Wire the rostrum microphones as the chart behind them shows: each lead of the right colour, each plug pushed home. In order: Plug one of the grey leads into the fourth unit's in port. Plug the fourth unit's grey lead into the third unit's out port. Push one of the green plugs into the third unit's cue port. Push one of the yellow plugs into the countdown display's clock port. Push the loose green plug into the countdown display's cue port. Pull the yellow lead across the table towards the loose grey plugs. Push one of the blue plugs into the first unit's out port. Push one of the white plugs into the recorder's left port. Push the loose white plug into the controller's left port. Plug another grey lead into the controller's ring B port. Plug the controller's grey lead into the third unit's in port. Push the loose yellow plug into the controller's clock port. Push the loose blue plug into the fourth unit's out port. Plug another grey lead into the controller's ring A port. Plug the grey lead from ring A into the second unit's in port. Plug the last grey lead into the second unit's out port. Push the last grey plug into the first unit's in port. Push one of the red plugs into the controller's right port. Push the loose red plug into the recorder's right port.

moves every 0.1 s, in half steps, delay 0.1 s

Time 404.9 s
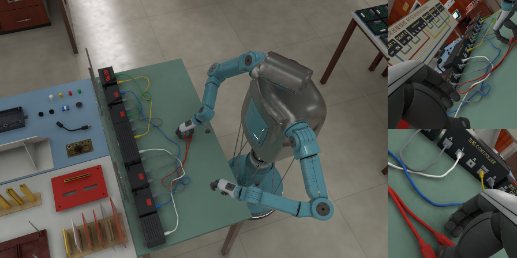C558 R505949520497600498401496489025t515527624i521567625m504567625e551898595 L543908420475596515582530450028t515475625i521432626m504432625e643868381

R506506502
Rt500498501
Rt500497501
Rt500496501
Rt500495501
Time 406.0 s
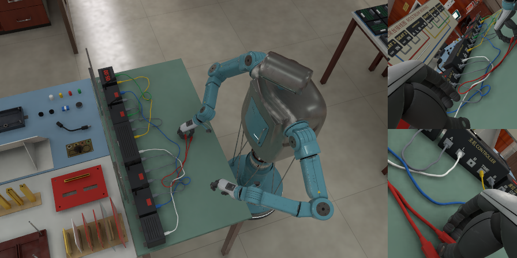C558 R506949520497600498401497489015t515531625i521561625m504560626e551898595 L544908420475596515582530450028t515475625i521432626m504432625e643868381

Rt500506500i500495500m500494500
Ri500495500m500494500
Rt501506498i500498499m500499499
Rt502513496i500495498m500498498
Rt502519493i499492496m501496497
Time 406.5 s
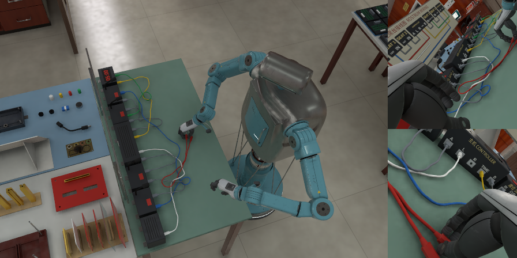C558 R506949520497600498401497489010t515531625i521557626m504556626e551898595 L544908420475596515582530450028t515475625i521432626m504432625e643868381

Rt502519493i499491496
Rt502519494i499490496m501494497
R498492503500496500500t502518494
R495466504500486500500e484476520
R490446508500472500500m500493497
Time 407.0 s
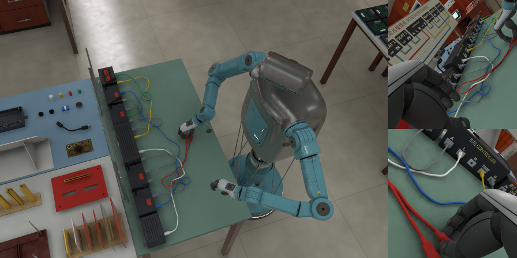C558 R506948520497600498401497487008t515534624i521557625m505556626e550896597 L543908420475596515582530450028t515475625i521432626m504432625e643868381

R484446516500458500500
R480456523501448498500
R476468525501444498500
R474478524501444498500
R475486526501446498500
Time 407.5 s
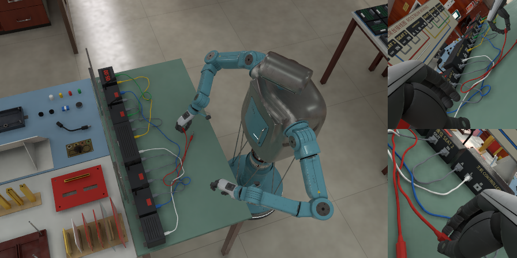C558 R502937525499600498415498447008t515534624i521557625m504556625e545881609 L543908420475596515582530450028t515475625i521432626m504432625e643868381

R474492528499446497500
R473494530499444497500
R471496529500444500500
R472496527500446500500
R474496528500446500500
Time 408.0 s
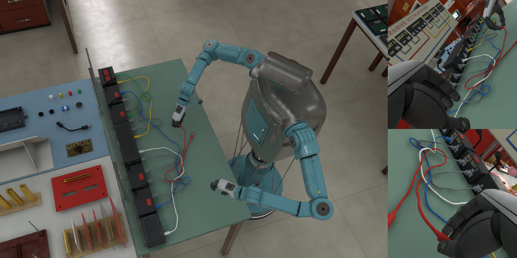C558 R495935532501600499452499412008t515534624i521557625m504556625e541870614 L543908420475596515582530450028t515475625i521432626m504432625e643868381

R474496528501444498500
R481496521500454500500
R490496508500476500500
Rt500517494
hold
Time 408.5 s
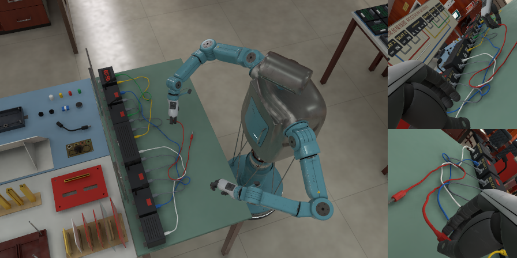C558 R490934537501600500485500401008t516534625i521557625m505556625e538870611 L543908420475596515582530450028t515475625i521432626m504432625e643868381

R502502501
hold
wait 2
R502502501
hold
hold
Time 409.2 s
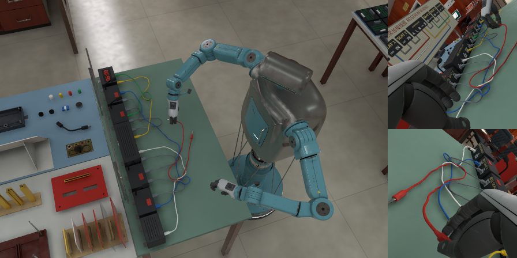C558 R490934537501600500485500401008t515534624i521557625m504556625e538870611 L543908420475596515582530450028t515475625i521432626m504432625e643868381

hold
B500498502
B501491512
B503481526
B504471540
B505463551
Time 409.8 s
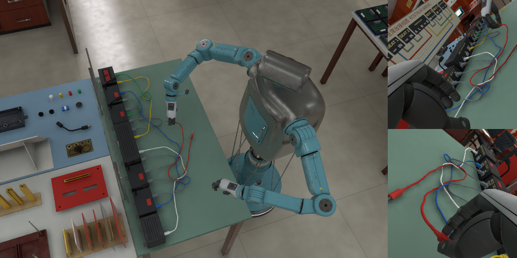C558 R485934534501600500493500400008t515534624i521557625m504556625e528870611 L547908421474596514585530456028t515475625i521432626m504432625e650868390

B506456561
B507452567
B508449570
B508449571
B508452568
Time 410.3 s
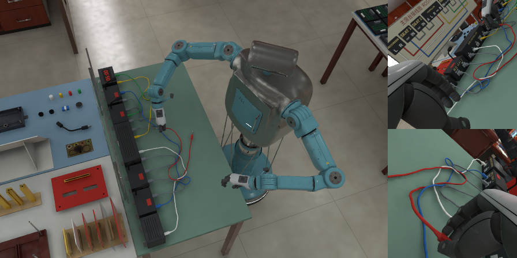C558 R470934521501600500518500402008t515534624i521557625m504556626e492870607 L559908428471595506593530480028t515475625i521432626m504432625e666868424

B507456562
B506462553
B504470543
B502479530
B501489516
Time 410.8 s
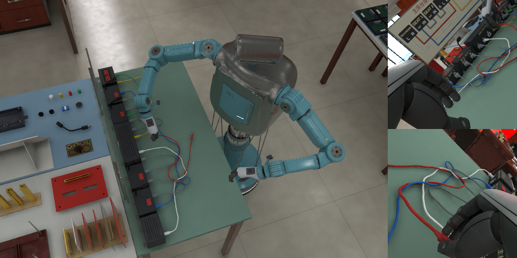C558 R461934510501600501537500407008t515534624i521557625m504556626e467870597 L566908434470596501596530498028t515475625i521432626m504432625e672868451

hold
hold
hold
hold
hold
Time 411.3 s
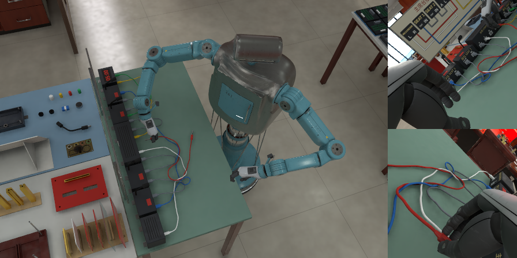C558 R461934509501600501537500407008t515534624i521557625m504556626e466870597 L567908434470596501596530498028t515475625i521432626m504432625e673868452

hold
hold
R472522498501500498500
R446542497501498496500
R446544494
R458532493
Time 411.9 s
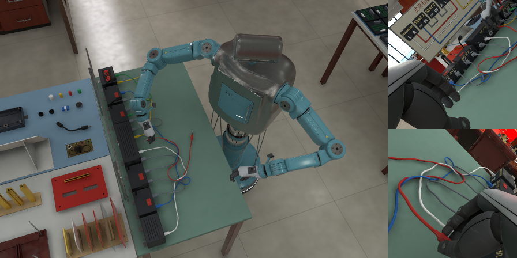C558 R454940508503600501538500408008t515534624i521557625m504556626e467873591 L567908434471596501596529498028t515475625i521432626m504432625e673868452

R479518495
hold
R497500501
hold
hold
R496502499t500517495
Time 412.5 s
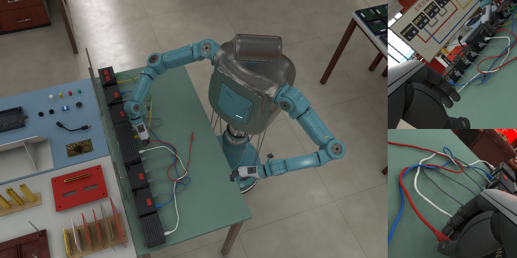C558 R450943508503600501538500408008t515534624i521557625m504556626e467875589 L567908434470596501596530498028t515475625i521432626m504432625e673868452

R492502497
R491502496
R492500497
R492500497
R492498497
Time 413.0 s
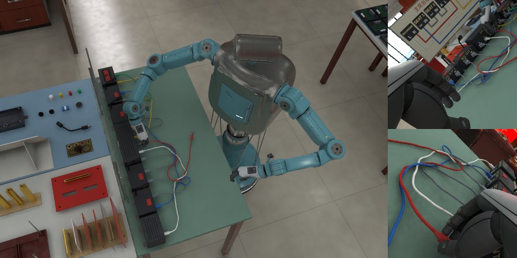C558 R448943507503600501538500408008t515534625i521557625m504556626e467875587 L567908434470596501596530498028t515475625i521432626m504432625e673868452

R492500497
R494500498
R496500499
hold
hold
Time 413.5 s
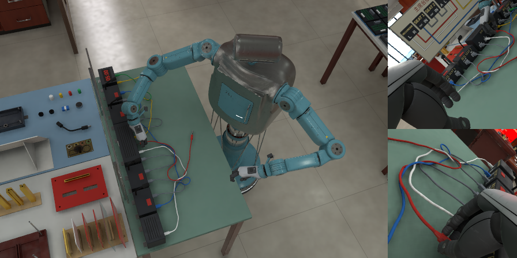C558 R447943506503600501538500408008t515534625i521557625m504556626e467875586 L567908434470596501596530498028t515475625i521432626m504432625e673868452

hold
hold
hold
R501500498
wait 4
R496500499
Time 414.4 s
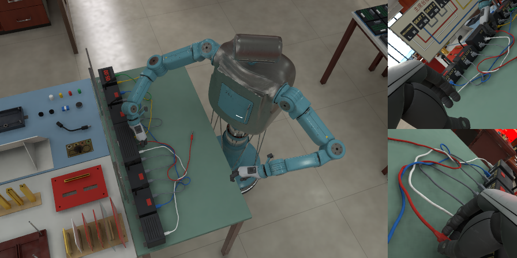C558 R447943506503600501538500408008t515534625i521557625m504556625e467875586 L567908434470596501596530498028t515475625i521432626m504432625e673868452

R492500497
R492498497
R492498497
R491500499
R492500497
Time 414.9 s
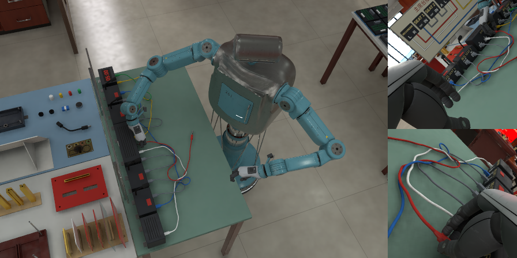C558 R445943506503600501538500408008t515534625i521557625m505556625e467875584 L567908434470596501596530498028t515475625i521432626m504432625e673868452

hold
hold
hold
Rt500513496i500493498m500495498
R501498498t500504499i500498499m500498499
Rt500499500i500501500m500501500
